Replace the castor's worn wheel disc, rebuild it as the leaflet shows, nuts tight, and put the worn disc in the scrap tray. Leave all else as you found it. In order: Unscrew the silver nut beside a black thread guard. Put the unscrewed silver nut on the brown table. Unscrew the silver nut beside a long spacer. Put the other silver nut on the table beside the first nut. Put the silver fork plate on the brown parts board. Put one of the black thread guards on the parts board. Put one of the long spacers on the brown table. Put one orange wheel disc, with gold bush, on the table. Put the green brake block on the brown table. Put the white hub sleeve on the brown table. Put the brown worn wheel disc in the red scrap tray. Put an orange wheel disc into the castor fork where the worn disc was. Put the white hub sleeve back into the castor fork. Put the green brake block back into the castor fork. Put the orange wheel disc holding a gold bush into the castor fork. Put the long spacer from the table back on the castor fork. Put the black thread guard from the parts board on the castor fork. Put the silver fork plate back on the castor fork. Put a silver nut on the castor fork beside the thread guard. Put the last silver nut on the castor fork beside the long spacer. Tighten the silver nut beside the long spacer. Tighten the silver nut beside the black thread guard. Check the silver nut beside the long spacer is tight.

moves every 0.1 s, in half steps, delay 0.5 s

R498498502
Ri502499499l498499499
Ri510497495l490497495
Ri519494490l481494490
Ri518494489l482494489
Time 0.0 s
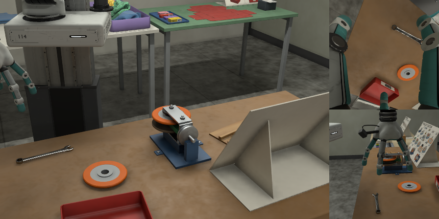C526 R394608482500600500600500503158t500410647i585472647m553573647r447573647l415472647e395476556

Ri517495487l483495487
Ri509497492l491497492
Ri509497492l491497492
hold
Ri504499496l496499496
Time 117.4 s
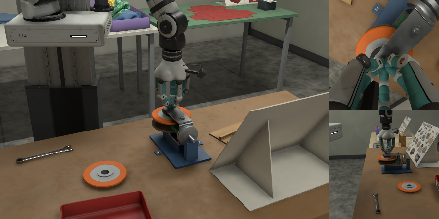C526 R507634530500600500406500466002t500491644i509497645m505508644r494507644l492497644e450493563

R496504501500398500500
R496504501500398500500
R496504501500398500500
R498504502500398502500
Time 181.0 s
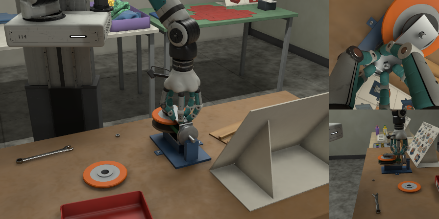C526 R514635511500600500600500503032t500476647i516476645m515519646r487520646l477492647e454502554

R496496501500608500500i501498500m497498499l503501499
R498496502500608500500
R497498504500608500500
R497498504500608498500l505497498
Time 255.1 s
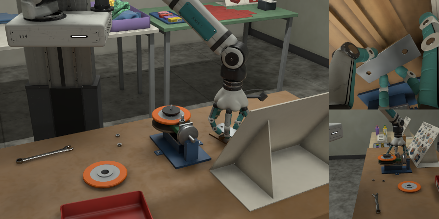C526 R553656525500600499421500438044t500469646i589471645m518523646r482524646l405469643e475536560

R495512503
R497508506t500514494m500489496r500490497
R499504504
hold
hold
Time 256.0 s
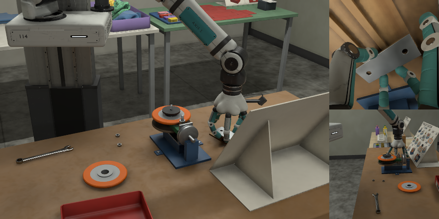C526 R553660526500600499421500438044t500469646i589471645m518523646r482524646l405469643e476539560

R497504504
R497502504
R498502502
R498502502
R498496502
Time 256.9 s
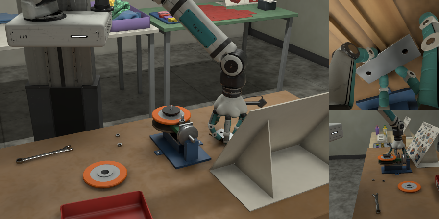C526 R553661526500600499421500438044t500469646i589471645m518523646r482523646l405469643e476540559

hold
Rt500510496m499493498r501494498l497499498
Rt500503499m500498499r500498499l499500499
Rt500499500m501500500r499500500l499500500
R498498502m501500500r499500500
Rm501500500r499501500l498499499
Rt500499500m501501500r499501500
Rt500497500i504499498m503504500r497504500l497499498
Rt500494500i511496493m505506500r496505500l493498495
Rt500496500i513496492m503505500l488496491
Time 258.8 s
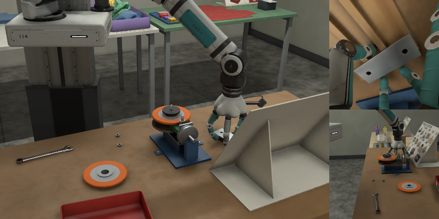C526 R553662526500600499421500438060t500462647i608465634m523531646r477530646l393465635e476540560

R496476501500498500500l497499498
R495466503
R497456504500496500500l496499496
R500448502500494500500
R500436502500494500500
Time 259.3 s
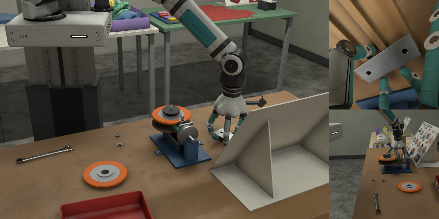C526 R554661526500600499421500438060t500462647i607465634m523531646r477530646l392465634e476539560

R498426502500496500500t500499500m500501500r500501500
R494416501500496500500l499500499
R486414502502494502500t500499500m501501500r499501500
R471416504500494500500t500499500
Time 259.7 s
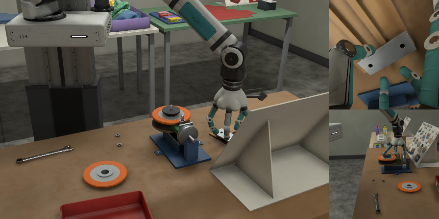C526 R554653526500600499423500436060t500462647i607465634m523531646r477530646l389464631e475533560

R452426507500494500500t500499500m501501500r499501500
R434444509t500499500
R420464507500496502500t500499500r499501500
R412482506500494502500t500499500i504499497
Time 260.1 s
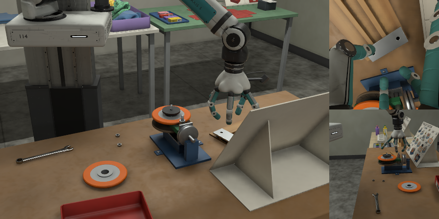C526 R553637526501600499425500433061t500461647i607465634m523531646r477531646l388464629e471521562

R410492505502494500500t500498500m501501500r499501500
R410496507502494500500t500499500i504499496
R414496508500496502500t500499500i503499497m501501500r499501500
R420498509500496502500r500501500
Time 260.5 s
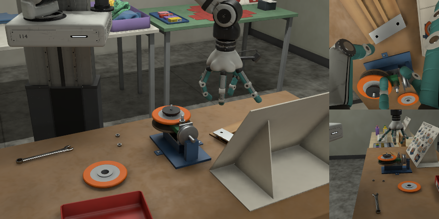C526 R542624527501600499428500431063t500460647i607465634m524532646r476532646l387464629e461504564

R428502506500494500500t500499500m501501500r500501500
R443514504500494500500t500499500
R459526504500496502500t500498500m501501500r499501500
R475532503500496502500r499501500
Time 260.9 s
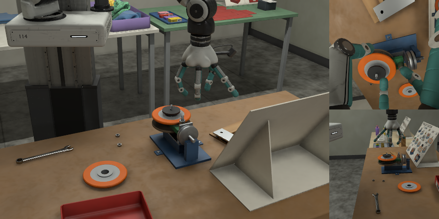C526 R523622528501600500431501427066t500459647i611464631m524533647r476533647l387464629e452493565

R490528503m501501500r499502500
R493518503500498500500
R495510503m500501500
hold
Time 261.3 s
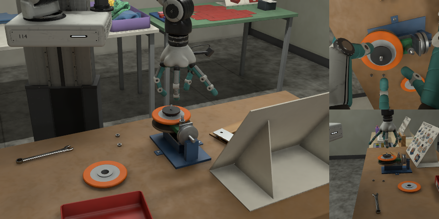C526 R510624529501600500434500425068t500458647i612463629m525534647r475534647l387464629e447489565

R498500502
hold
hold
R498500502
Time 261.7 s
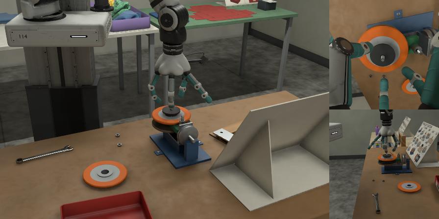C526 R508630529500600500435500424071t500456647i612463629m526535647r474536647l387464629e448491564

R497504504
R497510504
R496516501
R496522501
R497526504
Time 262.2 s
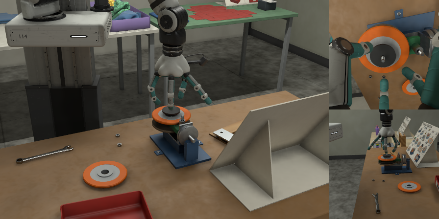C526 R508631529500600500435500424071t500456647i612463629m526535647r474536647l387464629e449491563

R497524504
R496518501
R496512501
R496506501
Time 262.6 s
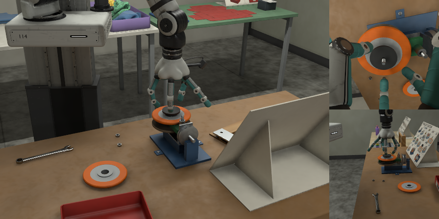C526 R507634529500600500435500424071t500456647i612463629m526535647r474536647l387464629e450493563

hold
R498498502
hold
hold
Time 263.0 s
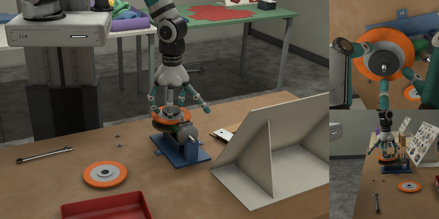C526 R507639530500600500435500424071t500456647i612463629m526535647r474536647l387464629e452496561

Rt500504500m498497500r502497500
Rt500505500m497496500r503496500
Rt500505500m497496500r503496500
Rt500504500m498496500r503496500
Rt500504499i499500501m498497499r502497499l501500501
Rt500501500i501500500m499499500r500499500l500500501
Rt500503500m498497500r502497500
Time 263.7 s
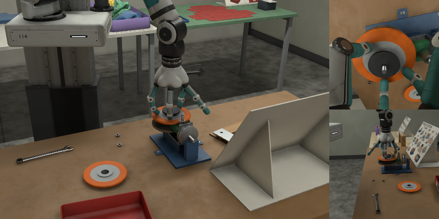C526 R507639530500600500435500424068t500459647i612463629m525534647r475535647l387464629e452496561

Rt500504500m498497500
Rt500501500m497496500r503496500
Rt500499500m500501500r503496500
Rt500502499m499499499r500499499
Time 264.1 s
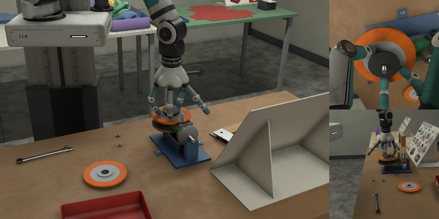C526 R507639530500600500435500424057t500464646i612463630m522530646r478530646l387463629e452496561

Rt500507498i499500500m498497499r501498499l499500499
Rt500511497i497501503m496494498r503496498l502501502
Rt500510497i494502505m495493498r504494498l506502505
R498496502i494502505l507502506
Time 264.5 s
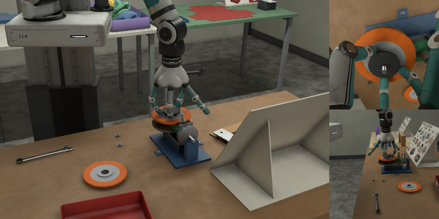C526 R507639530500600500435500424054t500464647i612464630m521529647r480528647l389464631e452496561

R498492502i494502505l507502505
R498488502i494502504m496493497l506502504
R498486500i496501503l504501503
R498486500l506502504
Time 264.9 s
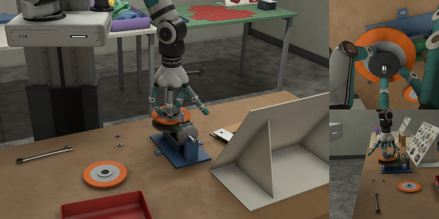C526 R507639530500600500435500424053t500466647i608465633m520529646r480527646l391465633e452496561

R498486500
R498486502l502500501
R500486502l501500500
R500486502l501500501
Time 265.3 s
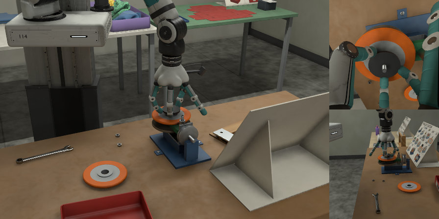C526 R507638530500600500435500424052t500466647i600468640m520528647r480527646l399467639e452495562

R500486502l502501501
R498488502
Rl499500499
Rl501500500
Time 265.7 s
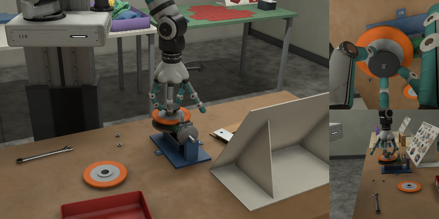C526 R507635530500600500435500424052t500466647i600467640m520528646r480527646l404469642e451493562

hold
Rm497493498l503501501
R498496502l503501502
R498492502l504501502
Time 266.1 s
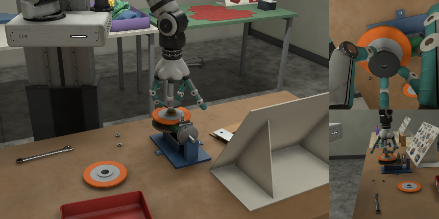C526 R507633530500600500435500424052t500466647i600467640m520528646r480527646l406469643e450492563

R498484502
R498476502l501501500
R506468503
R515462506
R533466509
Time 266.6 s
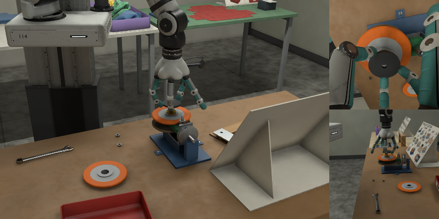C526 R507633530500600500435500424052t500466647i600467640m521528646r481527646l409470645e449492563

R549476509
R563490513
R568496516
R572500518500504500500
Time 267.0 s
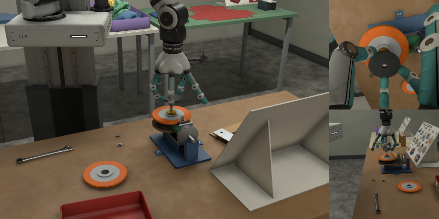C526 R509626530500600500435500424052t500466647i600467640m521528646r481527646l410471645e447490565

R574500517500508500500
R579500515500512498500
R581500515500516498500
R580502517500518498500
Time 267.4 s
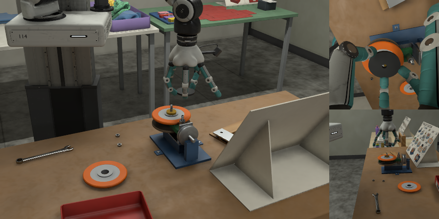C526 R522624532500600500435500424052t500466647i600467640m521528646r481527646l410471645e453493566

R580506517500520500500
R578510517500520500500
R577514513500520498500
R569528512498518498500
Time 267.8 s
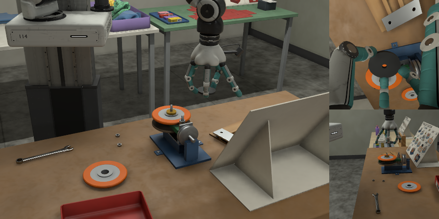C526 R539624536500600500429500430052t500466647i600467640m521528646r481527646l410471645e462502567

R559544512498518498500
R543558510500520498500
R527564506500520498500m496493498r502493498l501500500
R512568500500518498500
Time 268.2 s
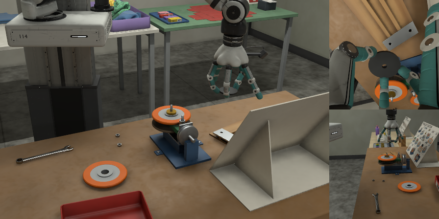C526 R557626539499600500419500441052t500466647i600467640m521528646r481527646l410471645e471516568

R502566498500518498500
R498558500498516498500
R498546502498514498500
R498536502
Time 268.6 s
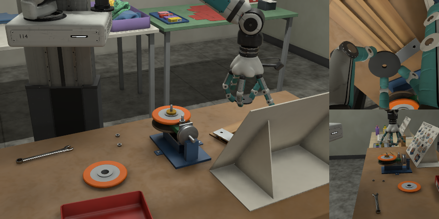C526 R567638541499600500412499453052t500466647i600467640m521528647r481527646l410471645e478534569

R496530501500504500500
R496522501
R498510502m496493497r504494497
R496504501
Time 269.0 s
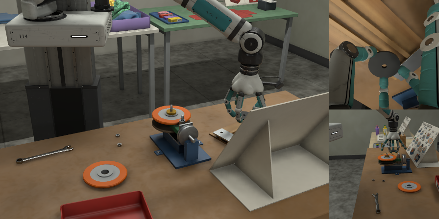C526 R568651540500600500407500464052t500466647i600467640m520528647r480527646l411471645e480544568

hold
hold
hold
hold
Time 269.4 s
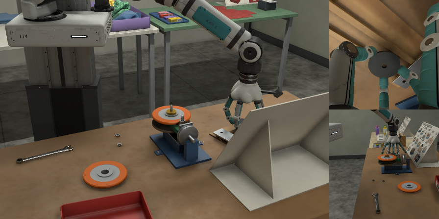C526 R568657540500600500406500466052t500466647i600467640m520528647r480527646l411471645e480548568

R498500502
R498502502
R496506501
R496508501
R496508501
R496506501
